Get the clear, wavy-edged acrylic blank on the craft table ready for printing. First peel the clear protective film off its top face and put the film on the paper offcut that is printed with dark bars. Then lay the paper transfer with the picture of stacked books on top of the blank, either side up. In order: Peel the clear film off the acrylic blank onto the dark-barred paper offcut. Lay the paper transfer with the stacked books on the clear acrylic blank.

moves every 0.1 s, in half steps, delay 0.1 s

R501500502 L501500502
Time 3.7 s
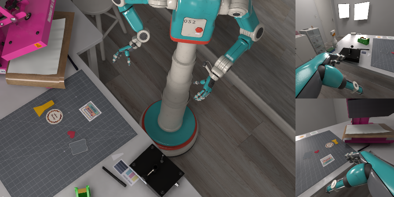C561 R486871498487561422407520531063t510492581i514569582m503570583r492570580l481569568e486809543 L567860457427568501502502600064t510508581i514431582m503430583r492430580l481431568e627825514

Rm500499500
Ri499500500m500487499r500493501l500499501
Ri497500500m500471490r500472496l501484505
Ri496500500m501463475r501460481l504464497
Rm501472471r502465465l505459479
Rr502482467l504472470
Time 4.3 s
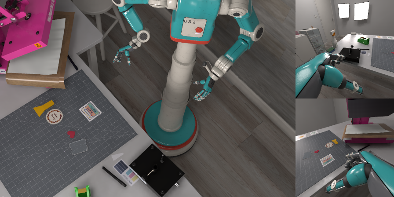C561 R486871498487561422407520531053t510492581i511569582m503542574r492544577l483553572e486809543 L566860457427568501502502600064t510508581i514431582m503430583r492430580l481431568e627826514

Rl501491476
Rm501499495r500500494l500501488
Rm501500496
R502498496498498501500r500500499l500500497
R502494480491494501500
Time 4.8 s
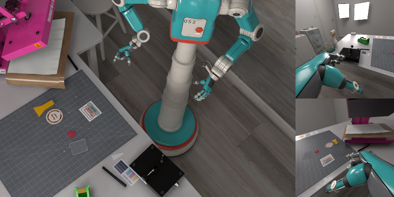C561 R486871498487561422407520531047t510492581i510569582m504529550r493526544l486526541e486809543 L567860457427568501502502600064t510508581i514431582m503430583r492430580l481431568e627826514

R501488452479484501500
R501478419469472503500
R508464391460460504500
R514450371452448506500
R522436361449436513500
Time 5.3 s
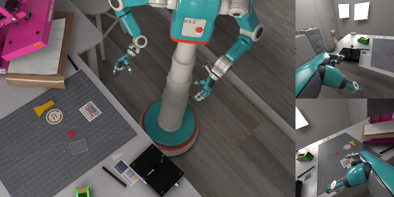C561 R487865478506539408403522503047t510492581i510569582m504529549r494526543l486525539e485811539 L566860457427568501502502600064t510508581i514431582m503430583r492430580l481431568e627826514

R529426362453428520500
R532420367461422529500
R530420378472422541500
R519428391485428555500e475482433
R499436404495442567500e478476438
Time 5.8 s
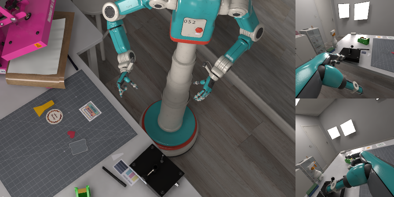C561 R496845443559518421422490439047t510492581i510569582m504529549r494526543l486525539e479811523 L566860457427568501502502600064t510508581i514431582m503430583r492430580l481431568e627826514

R467442414505460575500e478468443
R434440421512482580500e479460447
R403434428515504580500e481456455
R383422441512524575500
R369410457507538568500
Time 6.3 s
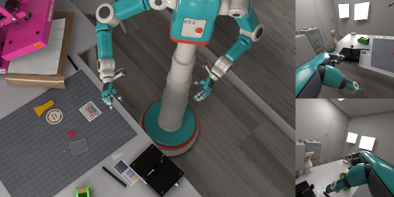C561 R480831422546563438456455422047t510492581i510569582m504529549r494526543l486525539e474802509 L566860457427568501502502600064t510508581i514431582m503430583r492430580l481431568e627826514

R371402475501544558500e489460479
R380400490498546549500e492462484
R398408503496544538500e495472489
R422424511495536527500e496482490
R449446513495526518500e497488495
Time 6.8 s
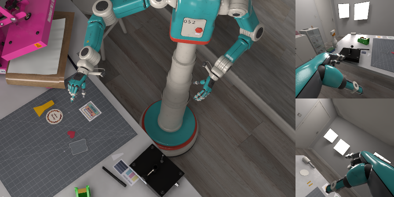C561 R447807417490572431453435440047t510492581i510569582m504529549r494526543l486525539e471792504 L566860457427568501502502600064t510508581i514431582m503430583r492430580l481431568e627825514

R476470508496514509500
R493488504
hold
R505500504498500501500
hold
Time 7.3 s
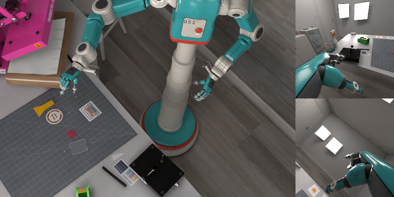C561 R442801418479570431452432445047t510492581i510569582m504529549r494526543l486525539e470790504 L566860457427568501502502600064t510508581i514431582m503430583r492430580l481431568e627826514

R504498502
R504500502 L503502501
R504506502e501510497 L503506501e499508498
R504514502e501520497 L502514503e497516499
R504520502e501528497 L502520503e497524502
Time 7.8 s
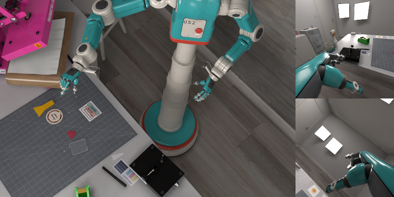C561 R442803418479569431452431446047t510492581i510569582m504529549r494526543l486525539e471791504 L566861457427568501502502600064t510508581i514431582m503430583r492430580l481431568e627826514

R502526503e501534497 L503526501e497530499
R503534505e501540497 L503534501e497538499
R505540504e501548497 L502540503e497542499
R504544502e502552496 L502546503e497544499
R504550502e502554496 L501552502e496546498
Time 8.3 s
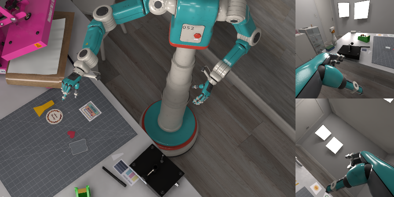C561 R442812418479569431452431446047t510492581i510569582m504529549r494526543l486525539e471801504 L566870457427568501502502600064t510508581i514431582m503430583r492430580l481431568e626834515

R504550502e502552496 L501552502e496546498
R504546502e501550497 L502546503e497544499
R502542503e501546497 L504542502e497544499
R503540505e501546497 L503540501e497544499
R505540504e501546497 L501542502e499544498
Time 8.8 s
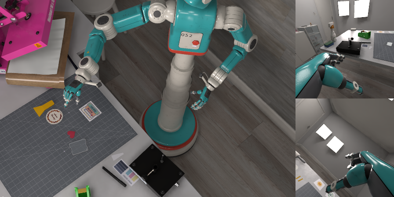C561 R442825418479569431452431446047t510492581i510569582m504529549r494526543l486525539e471814504 L567882457427568501502502600064t510508581i514431582m503430583r492430580l481431568e626846515

R504542502e501546497 L501542502e499544498
R504542502e501546497 L504544502e499544498
R502540503e501546497 L504542502e497544499
R502542503e501546497 L501542502e499544498
R504542502e501546497 L501540502e499544498
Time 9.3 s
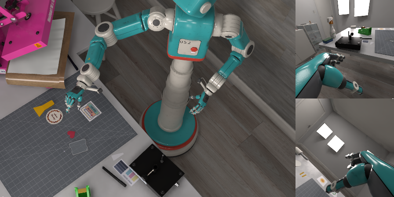C561 R442836418479569431452431446047t510492581i510569582m504529549r494526543l486525539e471826504 L567894457427568501502501600064t510508581i514431582m503430583r492430580l481431568e625857515

R504542502e501546497 L501544502e499544498
R504540502e501546497 L503542501e497544499
R502540503e501546497 L503540501e499544498
R502542503e501548497 L502544503e499544498
R502542503e501546497 L502544503e499544498
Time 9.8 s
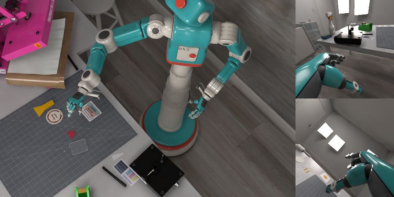C561 R442847418479569431452431446047t510492581i510569582m504529549r494526543l486525539e471838504 L567905457427568501502502600064t510508581i514431582m503430583r492430580l481431568e625868515

R504542502503500501500e501544497 L501542502e499544498
R504540502e499544498 L501540502e499544498
R502542503500500500500e499546498 L501544502e497544499
R502542503e500546500 L503544501e497544499
R502540503e499546498 L503540501e499544498
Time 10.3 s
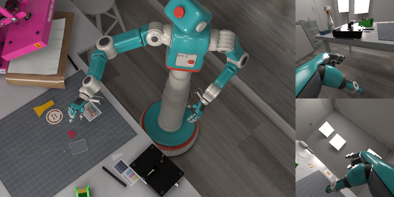C561 R442859418479570431452432445047t510492581i510569582m504529549r494526543l486525539e471849504 L566917457427568501502502600064t510508581i514431582m503430583r492430580l481431568e625880515

R504542502e499548498 L501542502e499544498
R504544502e501548497 L501546502e498544497
R502542503e501546497 L501542502e499542498
R502538503e499544498 L503538501e499542498
R504538502e499544498 L503540501e499544498
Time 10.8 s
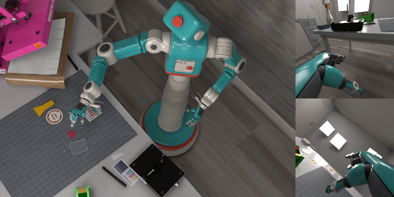C561 R442870418479570431452432445047t510492581i510569582m504529549r494526543l486525539e471861504 L566928457427568501502502600064t510508581i514431582m503430583r492430580l481431568e625891515

R504544502e499548498 L501546502e497544499
R502542503e499546498 L501542502e497544499
R502542503e499546498 L501542502e499544498
R502542503e499548498 L502544503e499544498
R502542503e501548497 L502544503e499544498
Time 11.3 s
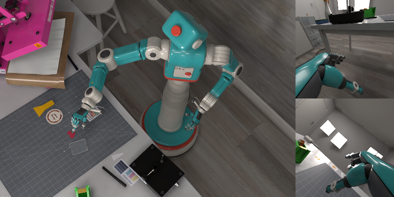C561 R442882418479570431452432445047t510492581i510569582m504529549r494526543l486525539e470873504 L566940457427568501502502600064t510508581i514431582m503430583r492430580l481431568e625902516

R504542502e501548497 L501544502e498544497
R504540502e499546498 L501542502e498544497
R502542503e501550497 L501544502e497544499
R502542503e502550499 L503542501e497544499
R502538503e499548498 L503540501e499542498
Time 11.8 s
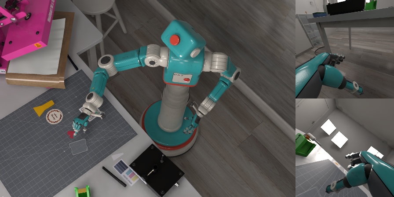C561 R442893418479570431452432445047t510492581i510569582m504529549r494526543l486525539e470885504 L566951457427568501502502600064t510508581i514431582m503430583r492430580l481431568e625913516

R502532503e499542498 L501534502e499542498
R503528505e497538499 L501528502e498540501
R503520505e499532498 L501522502e497530499
R502512503e501524497 L503516501e497518499
R502506503 Le498510497
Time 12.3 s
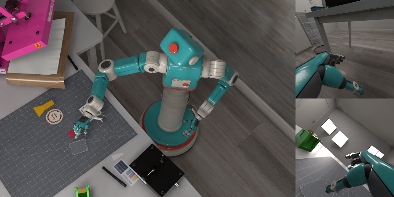C561 R442901418479570431452432445047t510492581i510569582m504529549r494526543l486525539e470896504 L567959457427568501502502600064t510508581i514431582m503430583r492430580l481431568e624923516

hold
hold
L501502502
hold
hold
R502502499510506494500t500505501i500496501
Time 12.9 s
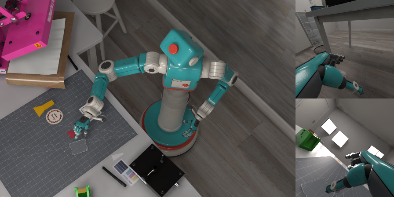C561 R442901418479570431452431445047t510492581i510569582m504529549r494526543l486525539e470897504 L567960457427568501502502600064t510508581i514431582m503430583r492430580l481431568e624924516

R500506496520512487500t500508501i500488501
R498508497526516486500i500492501
R496508498526516486500t500506500
R498508497528516485500t500504500i500498500
R498508497528516485500t500503500
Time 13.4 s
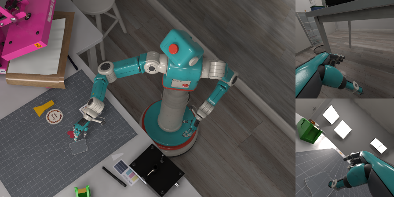C561 R441904417480582446440446440034t510500582i510560583m504529549r494526543l486525539e469894499 L567960457427568501502502600064t510508581i514431582m503430583r492430580l481431568e624924516

R498508497528516485500t500504500i500495500
R498508497526516486500t501520498i502480497m500500499r500501499l500501499
R500508496526516486500t500510500i500491500r500501500
R500508496526516486500t500497500i500505500m499500500r500500501l501500500
R497508495528516485500m500500501l500500501
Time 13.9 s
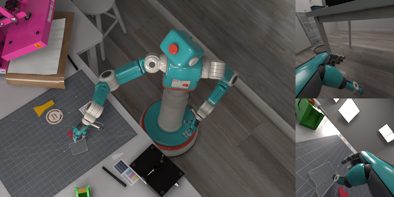C561 R440906416486595471426471440012t511515582i511545582m504529548r494527543l486526539e472894487 L567960457427568501502502600064t510508581i514431582m503430583r492430580l481431568e624924516

R497510495528514485500m500500501
R497510495526516486500
R498508497525514487500
R502504499516508492500
hold
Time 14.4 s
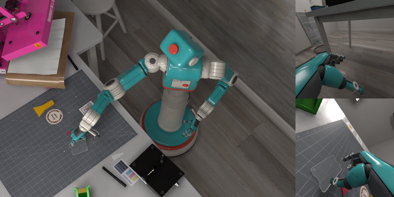C561 R439909415497600496416496446029t510505582i510558583m504529549r494526544l486526540e479888473 L567960457427568501502502600064t510508581i514431582m503430583r492430580l481431568e624924516

R502498503500502500500
hold
hold
R502508503
R499518503
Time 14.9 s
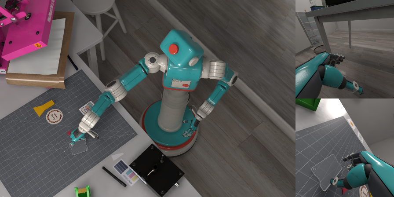C561 R439910415499600499415499448029t510504582i510558583m504529549r494526544l486526540e480886471 L567960457427568501502502600064t510508581i514431582m503430583r492430580l481431568e624924516

R498524501
R500524500
R501522502
R502518503
R502516503
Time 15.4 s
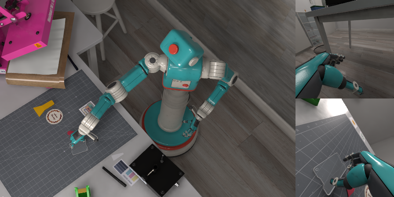C561 R438915414499600499415498448029t510504582i510558583m504529549r494526544l486526540e481888470 L567960457427568501502502600064t510508581i514431582m503430583r492430580l481431568e624924516

R502514503
R504510502
R504508502
R503508505
R503510505
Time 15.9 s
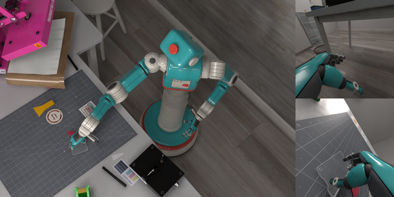C561 R438919414499600499415498448029t510504582i510558583m504529549r494526544l486526540e481890470 L567960457427568501502502600064t510508581i514431582m503430583r492430580l481431568e624924516

hold
Rt499498500
hold
hold
R499510503502500499500i500499500
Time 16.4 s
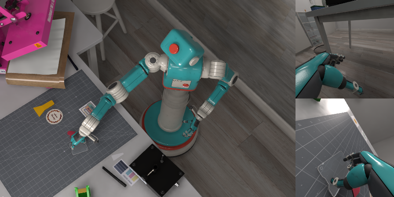C561 R438919414499600499415499448028t510505582i510559583m504529549r494526544l486526540e481890470 L567960457427568501502502600064t510508581i514431582m503430583r492430580l481431568e624924516

Rt500497500
hold
Rt500497500 L498498501
Rt500496500i500499500
hold
Ri500499500
hold
Rt500505500i500494500
R502508503
hold
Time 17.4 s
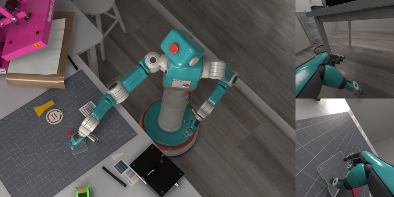C561 R438919414500600499415499448029t510505582i510558583m504529549r494526544l486526540e482889469 L567960457427568501502502600064t510508581i514431582m503430583r492430580l481431568e624924516

Rt500506500
R499510503
hold
hold
R499508503i501494500
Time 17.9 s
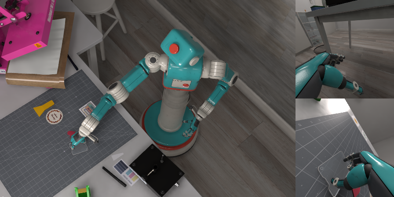C561 R438919414500600499415499448028t509506582i509558582m504529549r494526544l486526540e482889469 L567960457427568501502502600064t510508581i514431582m503430583r492430580l481431568e624924516

Rt501502500i501499500
R500510504t502517498i502483498m500500499r500500499l501500499
Rt503533490i504467490m500500498r500500498l500500498
Rt506545479i507457479l501500498
Rt506543476i506466478m500500498r500500498
Rt506529480i504480485m500500498r500500498l500500498
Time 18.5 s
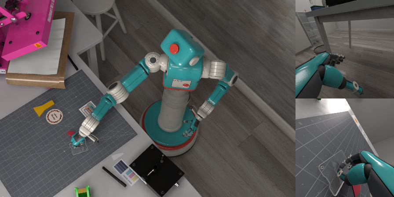C561 R438920414500600500415500448000t510526578i512532577m504529547r494526542l486526538e482889470 L567960457427568501502502600064t510508581i514431582m503430583r492430580l481431568e624925516

Rt506527481i504479485m500500498l500500498
Ri504479484m500500498r500500498
Rt506517488i503485488m500500498r500500498l500500498
Rt505510495i501497499m500500498
Rt504508497i500501504m500500498r500500498
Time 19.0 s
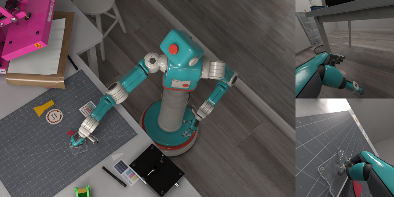C561 R438921414500600500415500448000t510543569i515515566m504531545r494526540l486526536e482890470 L566960457427568501502502600064t510508581i514431582m503430583r492430580l481431568e624924516

Rt500477512i495523517m500497504r500500505l500500504
Rm500497504
hold
Rl500500502
hold
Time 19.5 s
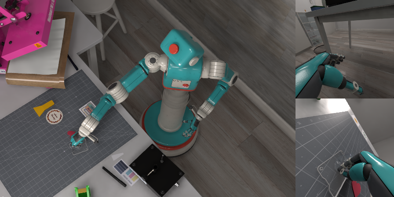C561 R438920414500600500415499448000t508533578i513526579m504529549r494526544l486526539e482890470 L567960457427568501502502600064t510508581i514431582m503430583r492430580l481431568e624924516

Rt502486504
Rt503499500i501495497m500500499r500500499l500500499
Rt505514491i504482486m500500498r500500498l500500498
Rt507521483i507476476
Ri506480478m500500498r500500498
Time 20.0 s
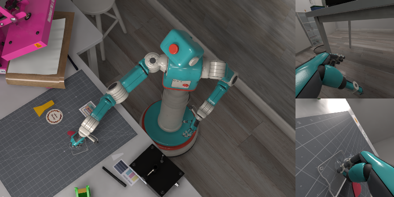C561 R438920414500600500415500448000t508536576i514518574m504529548r494526543l486526538e482890470 L567960457427568501502502600064t510508581i514431582m503430583r492430580l481431568e624924516

Rt505512491i502491491m500500498r500500498l501500498
Rt500481511i495524513m500499502r500500502l500500502
Rt500478512i495525513
hold
hold
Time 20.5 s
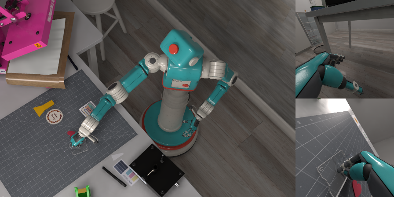C561 R438920414500600500415499448000t507535577i513524578m504529549r494526543l486526539e482890470 L567960457427568501502502600064t510508581i514431582m503430583r492430580l481431568e624924516

hold
hold
Rt503490503i499504502r500500499
Rt504505496i502490493m500500498r500500498l500500498
Rt507517487i505481482
Rt506520485i505481480m500500498r500500498l501500498
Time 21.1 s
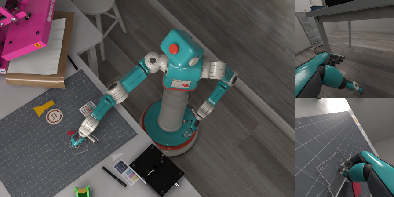C561 R438920414500600500415499448000t508534577i513524577m504529549r494526543l486526539e482890470 L567960457427568501502502600064t510508581i514431582m503430583r492430580l481431568e624924516

Rt506516487i503488487m500500498r500500498l501500498
Rt504508494i500499501m500500498
Rt503506497i499502504m500500498r500500498
Ri499500501m500500498l500500498
Rt503507496i501497496r500500498
Rt504507495i501496495m500500498
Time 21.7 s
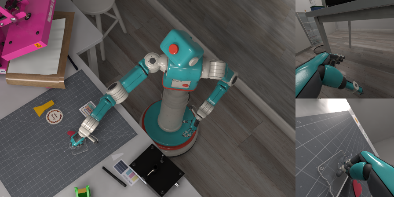C561 R438921414500600500415500448000t510543571i516512569m504531547r494526540l487526536e482890470 L566960457427568501502502600064t510508581i514431582m503430583r492430580l481431568e624924516

hold
Ri500498498m500500498r499501499l500501499
Rt503507495
hold
Rr500501499
hold
Rm500499499
Rr500501499
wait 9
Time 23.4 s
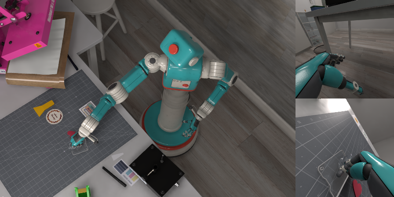C561 R438921414500600500415500448000t510544571i516512567m504533545r493528537l486527534e482890470 L566960457427568501502502600064t510508581i514431582m503430583r492430580l481431568e624924516

hold
hold
hold
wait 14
R507498503t502504497i500500499
R509496504t501492505i497513510m500499500r500500501l500500501
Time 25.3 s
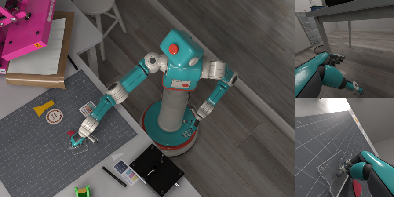C561 R438921414500600500415500448000t510544571i516512567m504533545r493528537l486527534e482890470 L566960457427568501502502600064t510508581i514431582m503430583r492430580l481431568e624924516

R509494504t499475510i495535516m500497502r500499504l500499503
R508490505t500465511i494541514m500496503r500498506l501498504
R507486503t501466508l500499504
R505482504t503464505i497537505
R502482503t504475500i499523499l500500502
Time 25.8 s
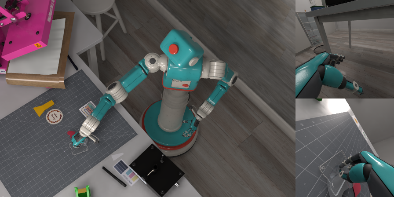C561 R439920414500600500415500448000t506528579i512534580m504530548r494527541l486526537e481890471 L567960457427568501502502600064t510508581i514431582m503430583r492430580l481431568e624924516

R502480503t502492499i500507499r500500501
R502480503t500501500i500498500
R500482504t499506500i500495501
R502490503
hold
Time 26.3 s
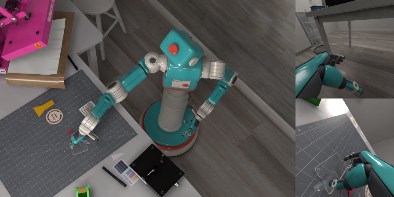C561 R439915414500600500415500448032t510502582i510559582m504529549r494526543l486525540e481888470 L566960457427568501502502600064t510508581i514431582m503430583r492430580l481431568e624924516

Ri500499500
hold
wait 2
R498498508500506500500
R496500512500514500500
R494504513500516500500
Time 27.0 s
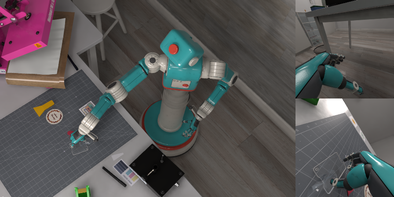C561 R438915415500600500413500450029t510504582i510558583m504529549r494526543l486525540e481888470 L566960457427568501502502600064t510508581i514431582m503430583r492430580l481431568e624924516

R496508512500514500500
R499510510500510500500
R503514508500506500500
R503514505
R502514503
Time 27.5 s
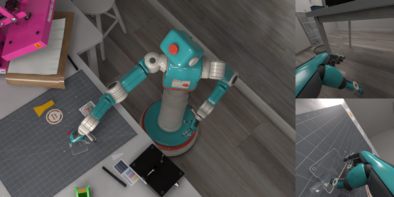C561 R437918417500600500409500459029t510504582i510558583m504529549r494526543l486525540e481889470 L566960457427568501502502600064t510508581i514431582m503430583r492430580l481431568e624924516

R502510503
R503508505
hold
R502506503
Rt500499501
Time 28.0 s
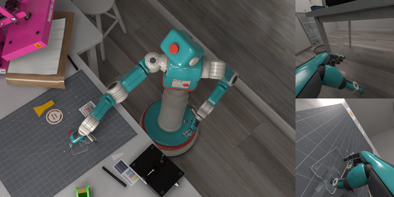C561 R437919417500600500409500459029t510504582i510558583m504529549r494526543l486525540e481890470 L567960457427568501502502600064t510508581i514431582m503430583r492430580l481431568e624924516

hold
hold
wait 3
Rt500510500i500487500
hold
hold
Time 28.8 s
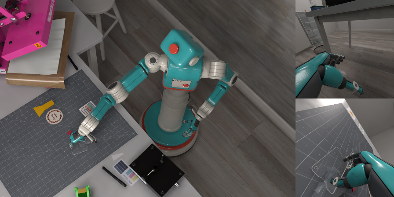C561 R437919417500600500409500459028t510505582i509558583m504529549r494526543l486525540e482889470 L567960457427568501502502600064t510508581i514431582m503430583r492430580l481431568e624924516

Rt500509500i501488500
Rt500511500i501489500
Rt500511500i500494500
Rt500506499i501492499
Rt501502499
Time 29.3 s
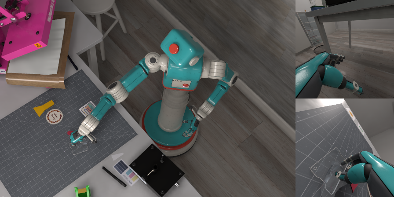C561 R437919417500600500409500459008t509519583i509545584m504529548r494526543l486525540e481889470 L567960457427568501502502600064t510508581i514431582m503430583r492430580l481431568e624924516

Rt501506498i502488497l500500499
Rt502511496i503483495m500500498r500500498l500500498
Rt501513495i503481493l501500498
hold
Rt501507497i502490496m500500498r500500498l501500498
